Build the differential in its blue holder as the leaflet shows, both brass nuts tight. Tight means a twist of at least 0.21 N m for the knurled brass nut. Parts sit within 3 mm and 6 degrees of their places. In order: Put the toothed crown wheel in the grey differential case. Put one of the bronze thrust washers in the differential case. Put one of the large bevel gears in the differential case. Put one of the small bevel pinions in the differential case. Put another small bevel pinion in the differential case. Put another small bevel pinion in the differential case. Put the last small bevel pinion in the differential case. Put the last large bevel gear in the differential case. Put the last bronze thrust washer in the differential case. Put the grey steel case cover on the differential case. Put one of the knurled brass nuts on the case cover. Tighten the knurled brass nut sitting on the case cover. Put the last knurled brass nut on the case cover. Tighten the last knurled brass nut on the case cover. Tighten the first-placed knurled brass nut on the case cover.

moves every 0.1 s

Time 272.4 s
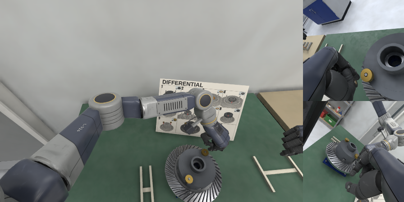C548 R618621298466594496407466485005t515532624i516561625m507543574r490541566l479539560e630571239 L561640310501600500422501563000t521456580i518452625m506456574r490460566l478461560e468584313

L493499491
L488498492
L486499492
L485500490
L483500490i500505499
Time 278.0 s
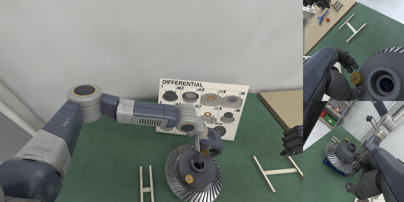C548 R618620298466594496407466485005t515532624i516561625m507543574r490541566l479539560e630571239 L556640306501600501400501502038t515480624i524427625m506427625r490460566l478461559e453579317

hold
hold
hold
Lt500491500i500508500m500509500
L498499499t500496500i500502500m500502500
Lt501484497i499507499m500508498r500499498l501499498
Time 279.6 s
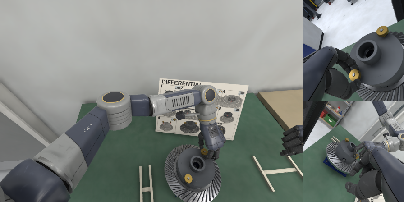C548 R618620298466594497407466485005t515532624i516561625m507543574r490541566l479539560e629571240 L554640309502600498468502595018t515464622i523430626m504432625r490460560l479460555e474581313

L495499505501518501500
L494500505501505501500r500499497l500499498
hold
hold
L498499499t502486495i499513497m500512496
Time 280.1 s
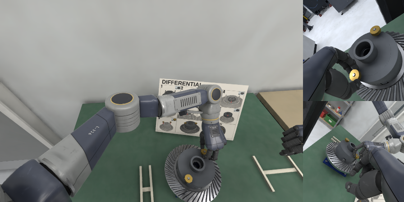C548 R618621299466594497407466485005t515532624i516561625m507543574r490541566l479539560e629571240 L554640309502600498477503597019t515465622i523431626m505432626r490459557l479459552e481580310

L501499494501499501500t500499500i500501500m500502500r500501501l500500501
L501499494501498501500t500501500i500498500m500498500
L500499496501493500500t500500499i499495500m500496500
L499500497501476500500t501501499i500495500m500495500
L499500497500458500500t501506500i500495500m500495500r500500502l500501501e454509515
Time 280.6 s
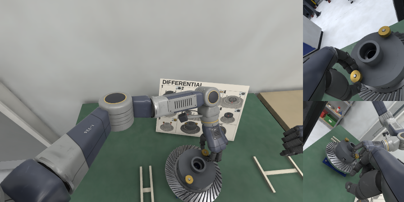C548 R618621298466594496407466485005t515532624i516561625m507543574r490541566l479539560e630571239 L555640307501600500453501588028t514471623i523427626m505428626r491460558l478460553e476582311

L498499498500450500500t501509501i500499500m501498500l500501504
L497499498500450499500t501510501i500501500r499499504
L498499498500454498500t500506501r500500504l501500504e465495507
L499499498499459499500t500502501r500500504l501501502
L500499499499466499500r500500502l500500502e485497502
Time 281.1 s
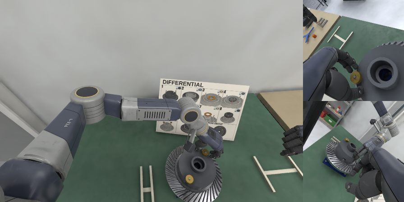C548 R619620298466594497407466485005t515532624i516561625m507543574r490541566l479539560e630571239 L556640306501600500403501523038t515480624i523427626m506427626r490460564l479461558e455580316

L500499499500480499500r500500502
Ll500500501
L498499499500499500500
Lr500500501
Lt500494500i500506500m500505500
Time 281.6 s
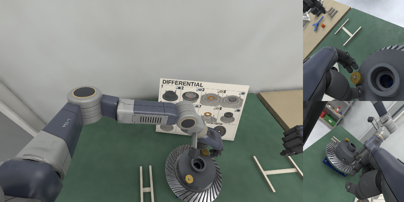C548 R618620298466594496407466485005t515532624i516561625m507543574r490541566l479539560e630571239 L556640306502600500401502512038t515479625i523427626m506427626r490460566l479461559e453581316

Lm500506500
Lt500488498i500506499m500506499r500500499l500500499
Lt500496500i500504500m500504500r499500500l501500500
L498500499500503500500t500499500i500505500m500505500
L496500500500516500500t500502500r500500501l500500501
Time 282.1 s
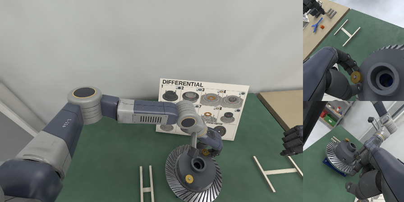C548 R618620298466594497407466485005t515532624i516561625m507543574r490541566l479539560e630571239 L555640306502600500401502517023t515473625i524434626m506435626r490460566l479461559e453581316

L493500500500529501500t501489497i499505498m500504498r500500499l500500499
L490501501500535501500t502475492i498512496m500511495r500500497l500500498
L489501503500537500500t504465484i497520492m499518491r500500497l501500497
L491500504500538500500t503470486i497522492m499521490r500500497
L493500505501538501500t504473488r500500497l501499497e537494495
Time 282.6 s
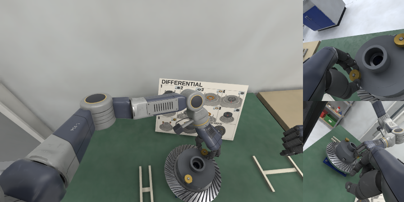C548 R618620298466594496407466485005t515532624i516561625m507543574r490541566l479539560e629571239 L553640308502600499432502574018t515464622i524431626m504431626r490460563l479461557e460586314

L495500506501538501500t503475488i497524491e544488493
L496500506501535501500m502522490r500500497l500500498e545488490
L495499506501522501500i497523492r500499497l500500498e530492492
Le512495497
Lt504475489i496521493r500499497l500499498
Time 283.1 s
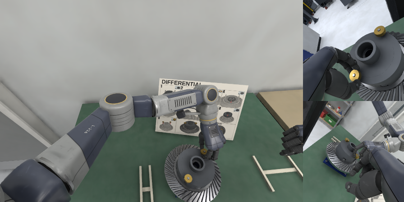C548 R618621299466594497407466485005t515532624i516561625m507543574r490541566l479539560e629571240 L554640309502600498467502594018t514465622i525433626m507431626r490459559l479460553e476582312

hold
L494499504t504481492i496516495m499518493
L498499500t501493498i499505499m500506498r500500501
L501499496501499501500t500501500i501499500m500499500l500501501
L501499496500497501500t500501500i501498500m500498500
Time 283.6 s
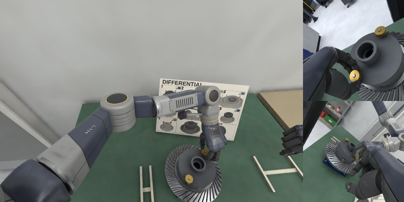C548 R618620298466594496407466485005t515532624i516561625m507543574r490541566l479539560e630571239 L555640308501600499466502594022t514468623i526432626m506430626r490459558l478460553e478582311

L501499496500494500500t500502500i500496500m500496500
L500500497501478500500t500503500i500495500m500495500
L500500497501461500500t501509501i499496500r500500503l500500503e460507511
L498499498500454500500t502511501m500500499r500500504l501500504
L497499499499453499500t502511501i499500500l501501503e460500508
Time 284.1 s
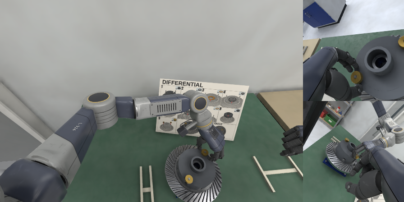C548 R618621298466594497407466485005t515532624i516561625m507543574r490541566l479539560e630571239 L555640307501600500420500560037t515478624i525427626m506426626r490459561l478461556e463584314

L498499499500456499500t501504500r500500502l501501503
L499499499500461499500i499500500r500500502l500500502
L500499498499470499500t500498500r500500502l500500502
L500499498499485499500r500500502
Lr500500502l500500501
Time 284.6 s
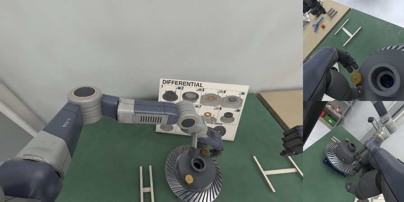C548 R618620298466594497407466485005t515532624i516561625m507543574r490541566l479539560e630571239 L556640306502600500401502512038t515480624i524427626m506427625r490459564l479461559e453581316

L499499499500499500500
hold
hold
L499500499t500493500i500509500m500507500
Lt500497500i500503500m500501500
Lt501485497i499509498m500507498r500500499l501499499
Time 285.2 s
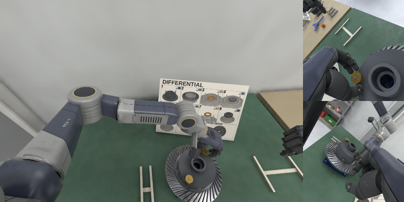C548 R618620298466594496407466485005t515532624i516561625m507543574r490541566l479539560e630571239 L556640306502600500401502512029t515475624i524432626m506431625r490459566l478461559e453581316

L498499499500502500500t500496500i500506499m500505500r500500501l501500500
L495500499500515500500t499502500i500505500m500504500
L492500500500528500500i500498500m500503501e506507498
L490500501501535501500t500493499i499504499m500503499r500500499
L489501502501537501500t502477493i498513496m499510496r500500497l500500498
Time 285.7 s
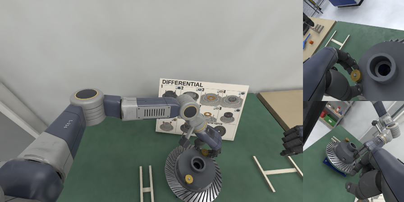C548 R618620298466594496407466485005t515532624i516561625m507543574r490541566l479539560e630571239 L554639307502600501410502544029t515474624i524429626m506432626r490459566l479461559e455583316

L491501502500538501500t504465486i497523493m499518492l500500497
L493501503500538501500t504471486i497524492m500520491r500500497e537496495
L494501503500538501500t503474488i497525492m501521491r500500497l501500497e543491493
L495501504500536501500e546490489
L494501503501524502500t501475488r500500497l501499498
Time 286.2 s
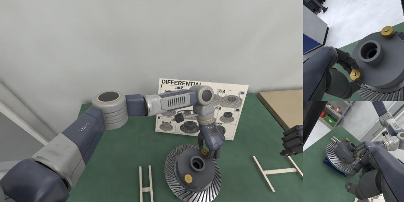C548 R618620298466594497407466485005t515532624i516561625m507543574r490541566l479539560e629571239 L554640309503600498459503591019t518464622i524429626m506432625r490460561l479461555e473582313

L492501503501510502500m500519492r500500497l500500498
hold
Lt500474488r499499497l500500498
L490501502t500479491i497520494m500514494r500500498
L494501498t500492497i499508498m500506498r500499500l500499500
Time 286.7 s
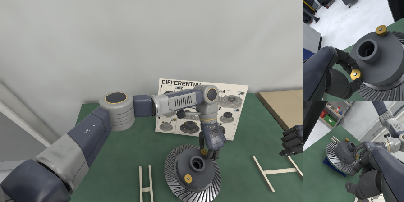C548 R617621298466594497407466485005t515532624i516561625m507543574r490541566l479539560e629571240 L554640309503600498466503594018t517464622i524429626m505433625r490459558l479461552e476581312

L498501493501500502500t501501500i500499500m501500500r500500502l500500501
L498500493501499501500t501502500i501498500m501498500
L498500494500496501500t500501500i500496500m501496500
L499501496500482501500t500501500i500495500m500495500
L500500497501465500500t499507501i500497500m500494500r500500502l500500502e463507510
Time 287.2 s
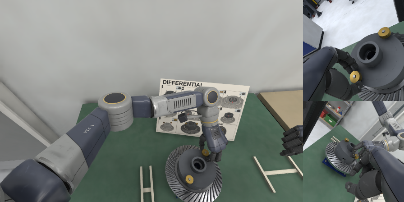C548 R618620298466594497407466485005t515532624i516561625m507543574r490541566l479539560e630571239 L555640307501600499454501589028t517471623i524426626m506430625r490459559l479461553e474582312

L499500498500457500500t499509501i500500499m500497500l500500503
L498499499500456499500t498510501i500502500e460501508
L498499500500457499500t499505500i500502500m501501500r500500502
L499499499500460500500t499501500r500500502l500500502
L500498498499471499500
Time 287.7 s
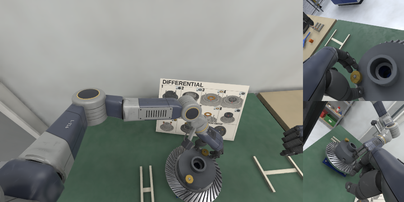C548 R618620298466594496407466485005t515532624i516561625m507543574r490541566l479539560e630571239 L556640306501600501405501530039t515480624i524427626m506427625r490459563l478461557e455581316

L500498498499487499500r500500502
Lr500500502l500500502
Lr500500502
Lr500500502l501500501
Ll501500501
L498500499
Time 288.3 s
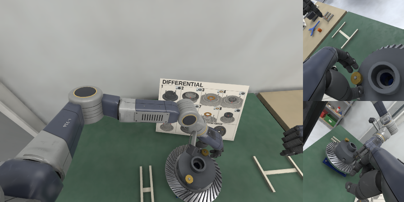C548 R618620298466594496407466485005t515532624i516561625m507543574r490541566l479539560e630571239 L556640306502600500402502519038t515479624i524427626m507427625r490459566l479461559e453581316

L497500499
hold
hold
Lt500499500i500503500m500501500
Lt500491500i500507500m500510500
Lt500489500m500511500
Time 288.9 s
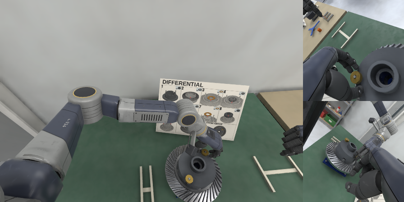C548 R618620298466594496407466485005t515532624i516561625m507543574r490541566l479539560e630571239 L555640306502600500402502519033t515478624i524430626m507429626r490459566l479461560e453581316

Lt500493500i500507500m500506500
L498499499501502500500t500496500i500506500
L495500500501515500500t501488497i499507498m499508497r500500499l500500499
L493500500500530500500t502477492i498512496m499514494r500500497l500500497
L492501502500538501500t502477491i497514495m499516493
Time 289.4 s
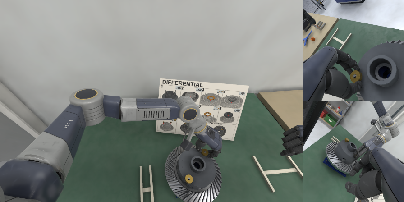C548 R618620298466594497407466485005t515532624i516561625m507543574r490541566l479539560e630571239 L554640307502600500408502540020t516468624i525433626m506434626r490459565l479461559e454583316

L490501504500542501500i497517494m500517492r500500497l501500497
L490500504500544501500t498479491i497520493m500518492r500500497l501499497e537495495
L491500505500544501500t496477490i497525491m501520491e545490492
L492499504500532501500t494476489i496526490r500500497l500500498e537490492
L491499503500515501500t493476489i496528490m502521491r500500497l500500498e519495495
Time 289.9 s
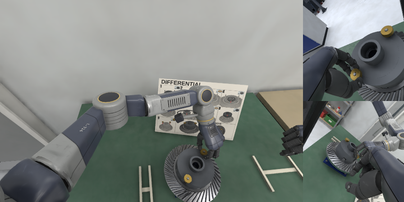C548 R617621298466594497407466485005t515532624i516561625m507543574r490541566l479539560e628571239 L553640309503600499457502590016t520463622i525429626m504435626r491459561l479460555e471582313

Lt499473487i496525492m502519491l500500498
Lt499474488i496524493m502518492r499499497l500499498
Lt499478490i496521494m501516493
L492500498501501502500t499490496i499510498m501508497r500500499
L496501493501500502500t500501500i501501500m500501500r501501501l500501501
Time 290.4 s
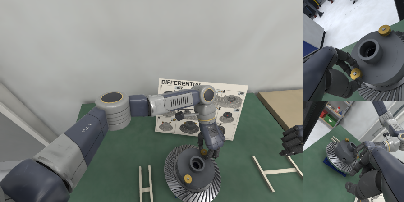C548 R617621298466594496407466485005t515532624i516561625m507543574r490541566l479539560e628571239 L554640309503600499459502591016t520463622i526429627m503435626r490459557l479459552e472582312

L498500492500499501500t500502500i500499500m501499500
L497499493500499501500t499502500i500497500m500497500r500500501
L498494496500498501500t500502499i500495499m500497499r500500501
L499487497500496501500t499510501i499493499m501492499r500500502l500500502
L500481498500494500500t497513501i499498499m501492499
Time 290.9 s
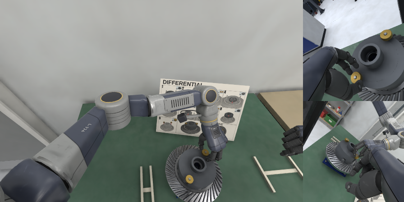C548 R618620298466594497407466485005t515532624i516561625m507543574r490541566l479539560e630571239 L555637307501600499455501589028t519470623i526425626m503430626r491460559l478460553e473581313

L500478499500491500500t496511501i498500499m502495499r499499504l500499504
L499478499500491500500i499502500m502499500r499500504l500500503e491490505
L499480500500492500500t498501500i499502500m502501500r499500504l500500503e494488505
L499487499500494500500r500501503
Lr500500502l500500501
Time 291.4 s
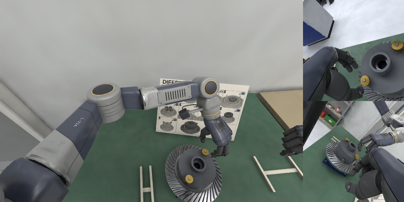C548 R618620298466594496407466485005t515532624i516561625m507543574r490541566l479539560e630571239 L555627307501600499442501582041t515481624i524425625m506425625r490460565l478460558e469576315

Ll501500501
hold
hold
L499499499l500501501
L496500496500496500500i500501500m500501500
L486503485501485500500t500493499i499504499m500504499r500500499l500501500
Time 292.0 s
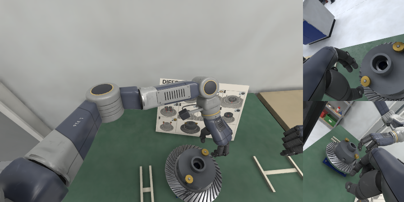C548 R618620298466594496407466485005t515532624i516561625m507543574r490541566l479539560e630571239 L555627306501600499440501580040t515480624i524426625m506425625r490460566l479461559e467577315

L476506475501474500500t500499500i500501500m500501500r500500501
L472506470500469499500t501492499i500504499m500504499r500500499l500500499e448504504
L471506468500467499500t500502501i500499501m500500501r500500501l500500501e454496502
L472507466499467500500i500499500e462495500
L472508465499467500500e469513494
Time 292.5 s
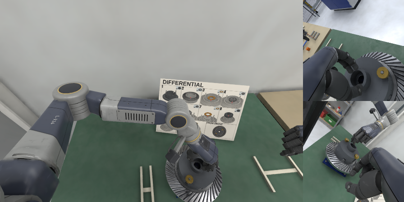C548 R619620298466594496407466485005t515532624i516561625m507543574r490541566l479539560e630571239 L542631291501600501407501536034t515477624i524428625m506428626r490460566l478461560e443577317

L473508466499468500500t500502500m500499500e475532488
L483507478500478499500l501500500e487529489
L494508492500491499500
L499511499500498500500
L500514501
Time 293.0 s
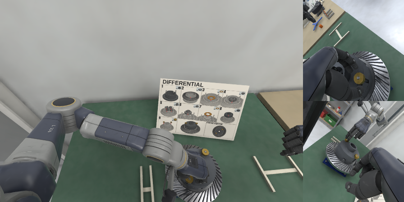C548 R619620298466594497407466485005t515532624i516561625m507543574r490541566l479539560e630571240 L535636282502600500400502505037t515479624i524427625m506427626r490460566l479461560e436589312

L500512500
L500507499
L499503499
hold
L499500499
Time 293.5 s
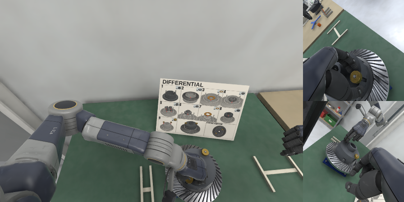C548 R619620298466594497407466485005t515532624i516561625m507543574r490541566l479539560e630571240 L535640282502600501400502505037t515479624i524427625m506427626r490460566l479461560e436591312

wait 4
L499499499
hold
hold
Lt500498500i500501500m500503499
Lt500489500i500510500m500511499
Li500511500m500511500
L499500498500502500500t500492498i500503499m500503499r500500499l500500499
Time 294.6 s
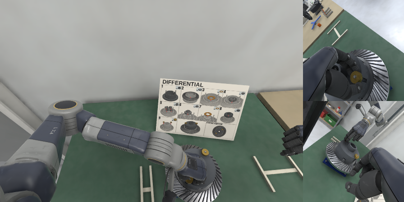C548 R618620298466594496407466485005t515532624i516561625m507543574r490541566l479539560e630571240 L535640282502600501400502505022t515472625i524434626m506435626r490460566l479461560e436591312

L496501498500516501500t502482493i499507497m499508496r500500497l500500498
L492501498500532501500t504469487i498513495m499514493l501500497
L491500501500538500500t504469486i498516495m500517492r500500497
L490499501500539500500t501474488i497518494m500518492r500500497l501500497
L491500501500540500500t498476489i497521493r500500497
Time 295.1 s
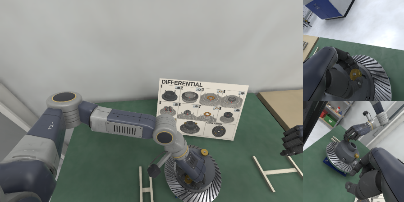C548 R618621298466594496407466485005t515532624i516561625m507543574r490541566l479539560e629571239 L533640283502600500420502559016t522462621i524430625m503433625r490460562l479461556e436584314

L492500502500542501500t495478490m501517493r500500497l500500497
L494499503500544501500t492480491i497523492m503518492r500500497e537499503
L496499505500543501500t491481491i497522493m503521491l500500498e543494503
L498499507500530501500t491483492i498516495m502524489r500499497l500499498
L501499508501512500500t493482492i499510497m499528487
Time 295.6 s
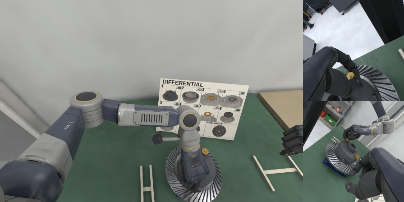C548 R618620299466594497407466485005t515532624i516561625m507543574r490541566l479539560e630571241 L533640284501600498472503596004t520456620i522445621m508430626r490460559l479461553e453585316

Lt500480490i499507498m497524491
Lt500483491r500499499l500499499
L504499506t500485493i499505499m494521493
L502499503t499493496i500503499m497519493r500499500l500499500
L498500499t497510503i501493501m498508496r500502503l500501502
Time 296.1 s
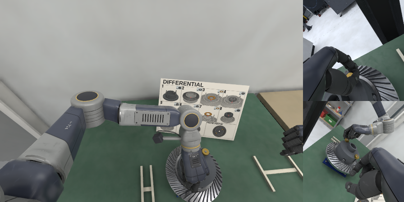C548 R619620299466594497407466485005t515532624i516561625m507543574r490541566l479539560e631572241 L532640283501600498475502597000t519451618i523443623m508431626r490459557l478459552e455584316

L498500497t496527506i501484502m498497499r500501506l500501505
L501500498501499500500t496530506i501482502m499492499
L504500498501497500500t497529504m499491500r500500504
L506500496500494500500t499512501l500500502
L506499496500481500500t500503500m500499500r500500502e491500500
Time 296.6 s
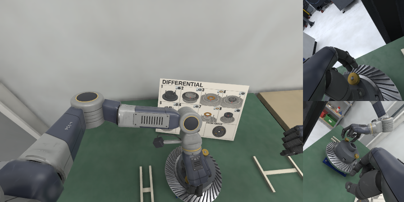C548 R618620298466594496407466485005t515532624i516561625m507543574r490541566l479539560e630571239 L534640281501600499467502594046t515484624i524425625m506423625r491460564l478460557e454585315

L505500499500464500500t500498500m500501500r500500502l500500502e475500500
L502500501500455500500t500498500e467499500
L499499500500455499500r499500502l501501502
L498499499500456499500
L499499497500457500500e480518491
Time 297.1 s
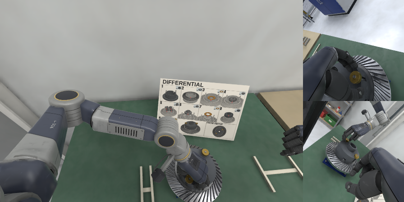C548 R619620298466594497407466485005t515532624i516561625m507543574r490541566l479539560e630571239 L535640282501600500409501541043t515482624i524425625m506424625r490460566l479461560e439583315

L500499498500463500500e488536484
L500499500500478499500
hold
hold
L499500499
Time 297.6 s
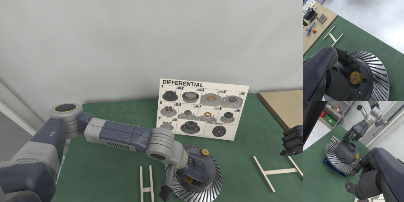C548 R619620298466594496407466485005t515532624i516561625m507543574r490541566l479539560e630571240 L535640282502600500401502515043t515482624i524425625m506424625r490460566l479461560e436593310

Lt500494500i500506500m500506500
Lt500488500i500512500m500512500
Lt500488500i500512500m500512500
Lt500498500i499501500m500501500
L498500499500503500500t501489497i499505499m500505498r500499498l500499498
